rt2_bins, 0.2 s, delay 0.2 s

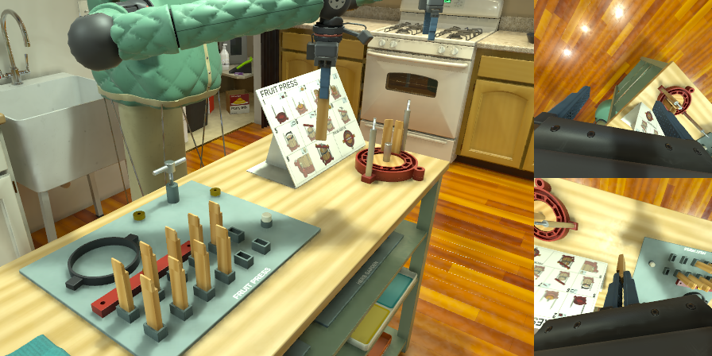R 843 -208 317, 0 -1 -100, 48 -88 0, 5. L 810 492 362, 0 0 -100, 51 -86 0, 110. Base. Camera 1396 -1096 615, -57 69 -45, 77 63 0

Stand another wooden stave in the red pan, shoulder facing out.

0 125 169 137 130 128 143 255 128 128 128 128 128 128 0 128 128 128
